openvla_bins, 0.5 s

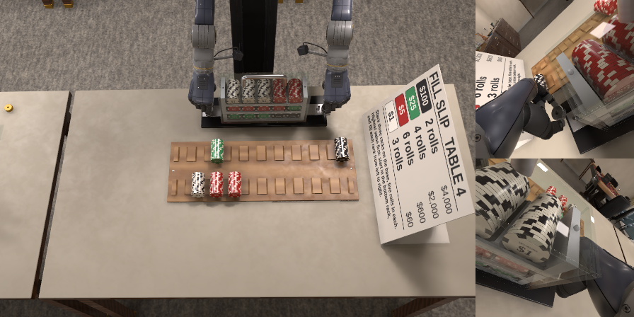R -89 -160 1486, 4 43 90, -11 90 -43, 12, tips 15 27 124, 15 65 125, 7 45 62, -10 43 56, -22 41 51. L 276 -160 1446, 3 43 90, 1 -90 43, 13, tips 15 -27 124, 15 -66 125, 6 -45 63, -11 -43 56, -22 -41 51. Base. Camera 1303, -3 -43 -90

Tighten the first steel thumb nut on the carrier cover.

128 128 128 128 133 137 1 128 128 128 128 128 128 128 128 128 128 128 128 128 128 128 128 128 128 128 128 128 0 128 128 128 128 128 128 128 128 128 128 128 128 128 128 128 128 128 128
